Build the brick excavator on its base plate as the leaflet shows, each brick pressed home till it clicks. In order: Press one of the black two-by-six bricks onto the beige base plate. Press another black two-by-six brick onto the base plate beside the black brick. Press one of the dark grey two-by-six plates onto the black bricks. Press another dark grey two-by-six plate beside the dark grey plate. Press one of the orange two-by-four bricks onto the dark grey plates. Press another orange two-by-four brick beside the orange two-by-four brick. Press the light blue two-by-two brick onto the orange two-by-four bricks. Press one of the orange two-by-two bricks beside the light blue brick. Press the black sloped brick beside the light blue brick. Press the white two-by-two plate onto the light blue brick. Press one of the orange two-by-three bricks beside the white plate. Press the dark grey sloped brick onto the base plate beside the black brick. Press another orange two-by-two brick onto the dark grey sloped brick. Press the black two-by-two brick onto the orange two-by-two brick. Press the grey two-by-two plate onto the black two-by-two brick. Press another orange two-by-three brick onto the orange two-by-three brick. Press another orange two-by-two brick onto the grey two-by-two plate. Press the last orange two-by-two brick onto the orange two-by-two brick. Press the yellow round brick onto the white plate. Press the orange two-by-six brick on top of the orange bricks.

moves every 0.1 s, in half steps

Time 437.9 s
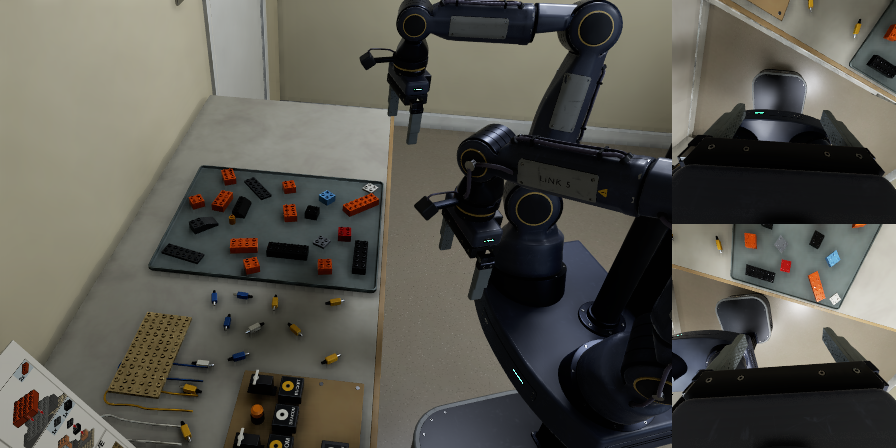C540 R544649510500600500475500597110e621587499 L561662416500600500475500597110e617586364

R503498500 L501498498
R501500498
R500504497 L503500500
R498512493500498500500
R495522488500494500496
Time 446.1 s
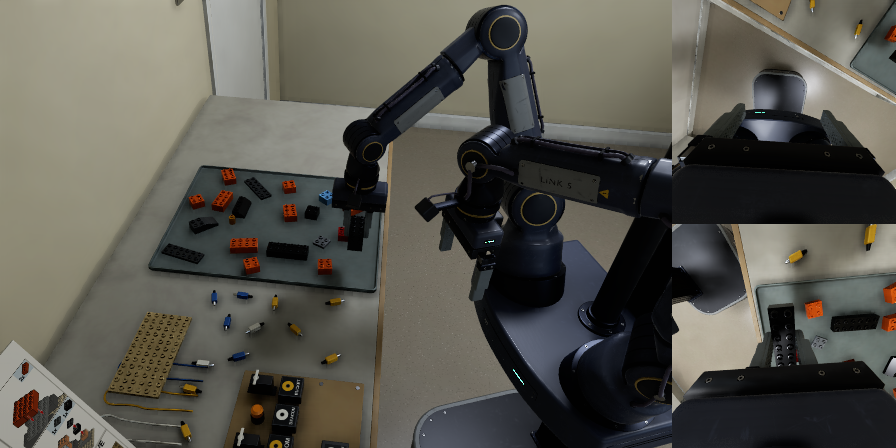C540 R522698479499600500401499510030e581593503 L562662416500600500474500597110e617586364

B496494525
B495492534
B494490543
B494489550
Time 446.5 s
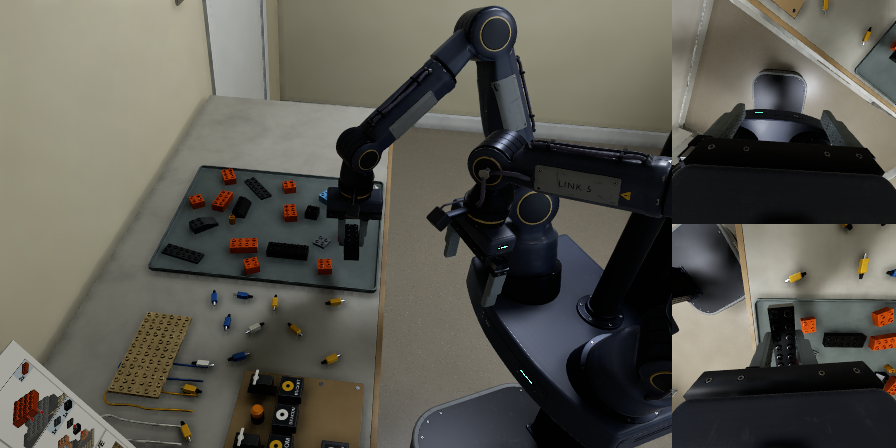C540 R518698470499600500400499499030e576593501 L565662412500600500463500593110e625586366

B493487556
B492485563
B491484569
B490483573
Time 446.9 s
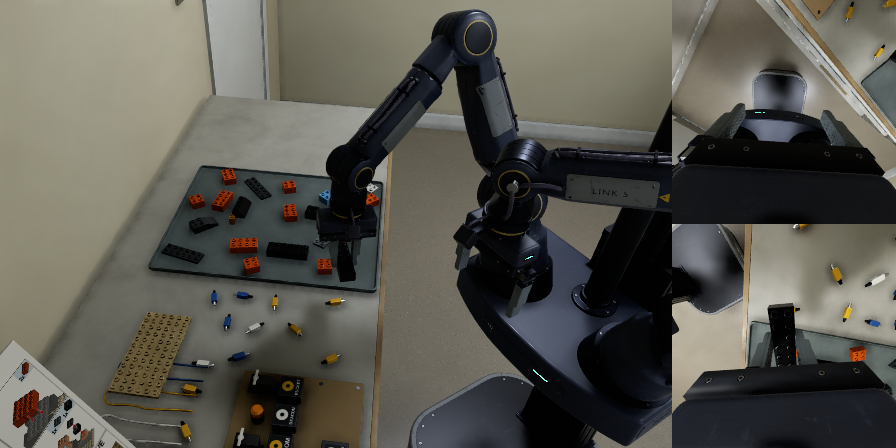C540 R514698454499600500402499480030e565593496 L571662406500600500446500584110e638586372

B490482577
B490480581
B490480584
B490480584
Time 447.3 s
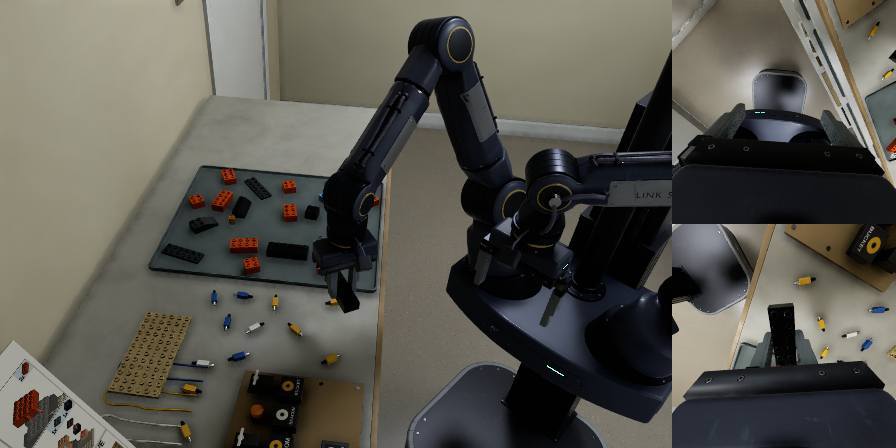C540 R514698436499600500408499460030e553593486 L580662400500600500430500571110e654586383

B489480584
B489480586
L503498503 B490481581
B490481578
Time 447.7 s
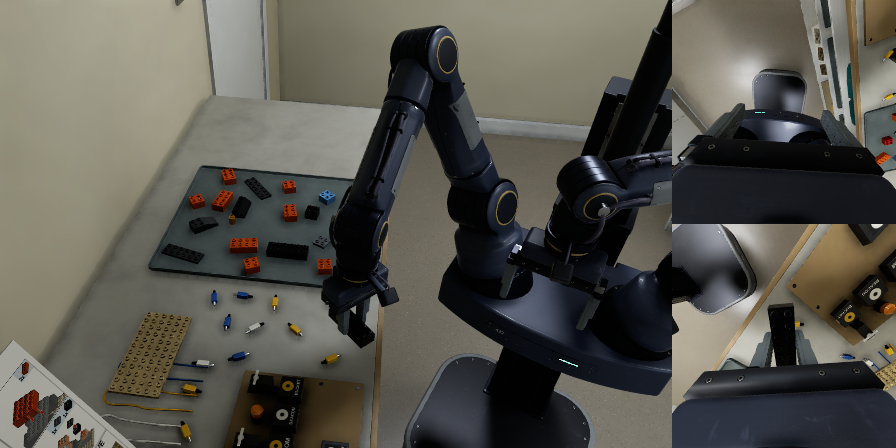C540 R518697415499600500421499439030e544593473 L591662397500600500415500552110e667586397

B490482577
B491484571
B492485565
B492485561
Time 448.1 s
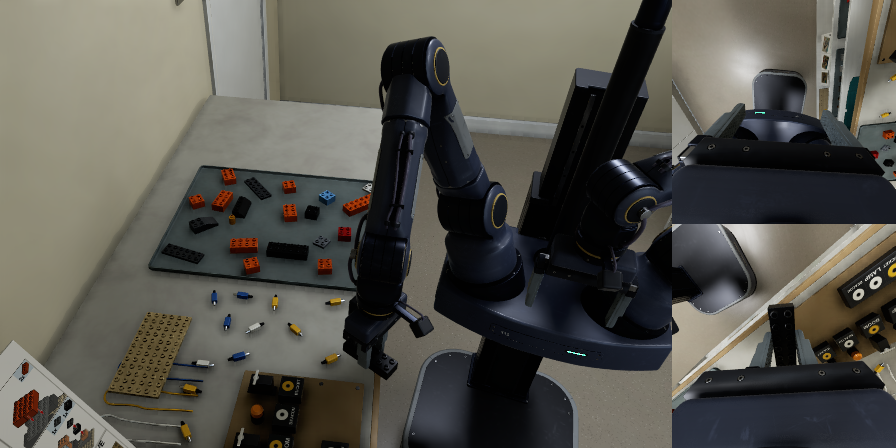C540 R527698396499600500438499422030e539593460 L602662395500600500405500530110e675586413

B493487552
B494489546
B495491539
B496494529
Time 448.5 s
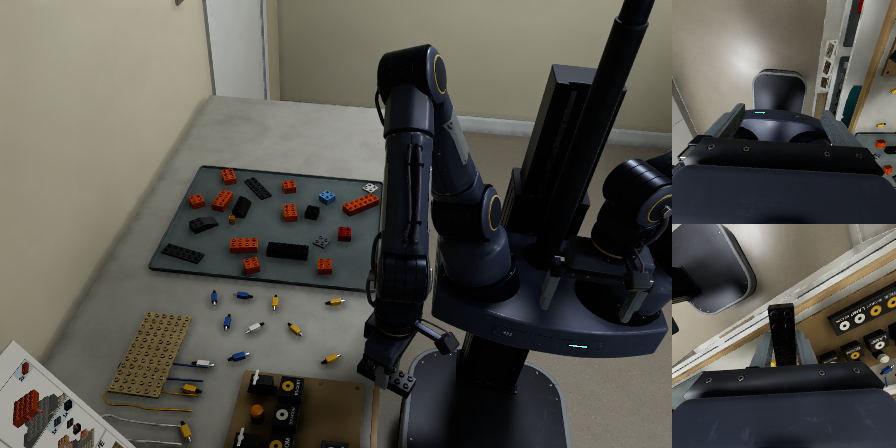C540 R532698388499600499447499415030e537593452 L607662396500600500402500519110e678586423

B497495522
R503498503 B498497512
hold
hold
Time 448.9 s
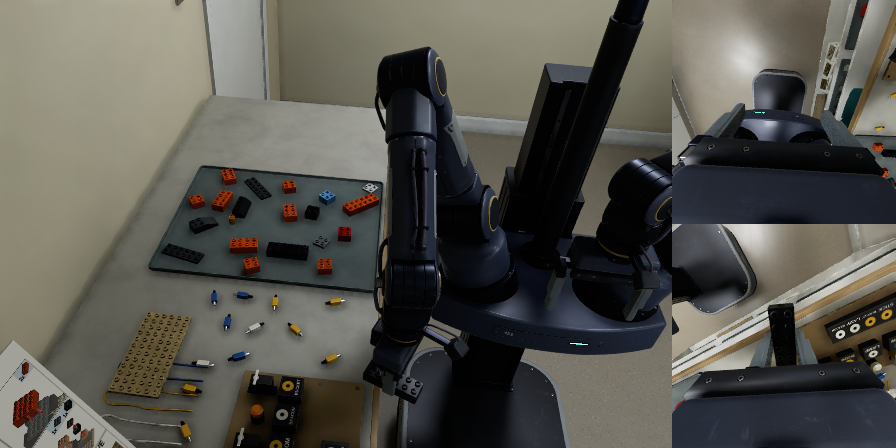C540 R535698385499600499451499413030e536593449 L609662396500600500401500515110e679586427

hold
hold
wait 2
B500498500
B500497501
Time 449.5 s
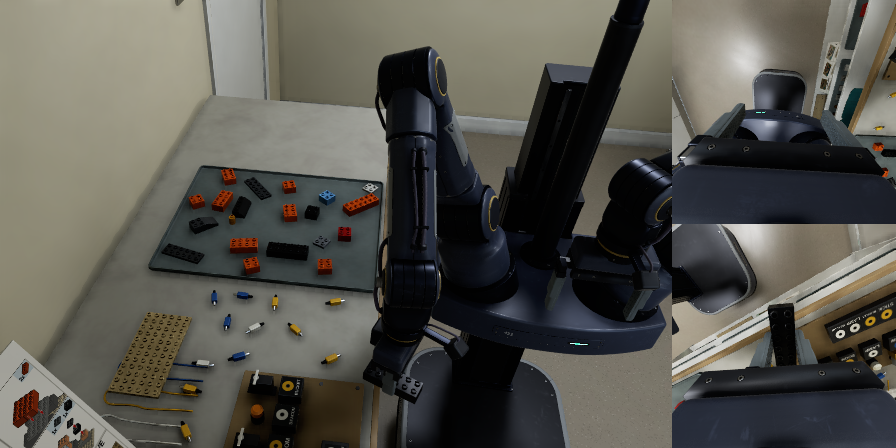C540 R535698385499600499451499413030e536593449 L609662396500600500401500515110e679586427

B500496501
B500494501
B500493501
B500492502
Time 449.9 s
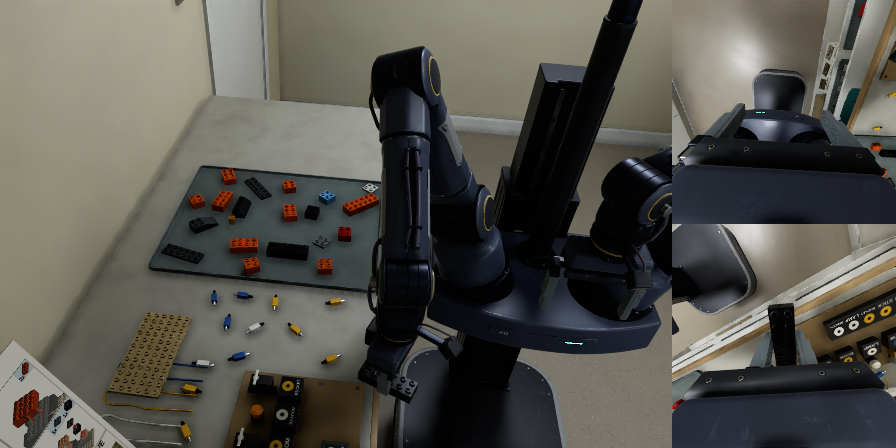C540 R533698385499600499451499413030e534593449 L607662397500600500401500514110e676586427

B501492502
B501491502
B500490502
B500489502
